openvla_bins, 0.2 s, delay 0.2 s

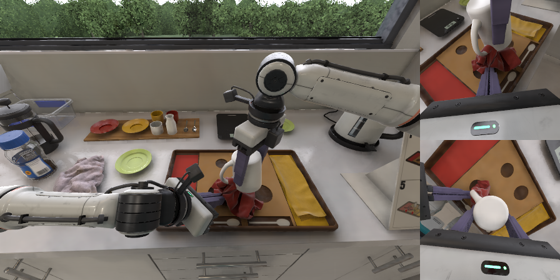R 105 86 449, -4 77 64, 72 -42 55, 76. L 26 169 471, 53 23 82, 69 45 -57, 2. Base. Head -3 39. Camera 464, 0 -78 -63

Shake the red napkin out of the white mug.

127 125 132 128 128 128 133 128 128 128 128 128 128 1 128 128 128 128 128
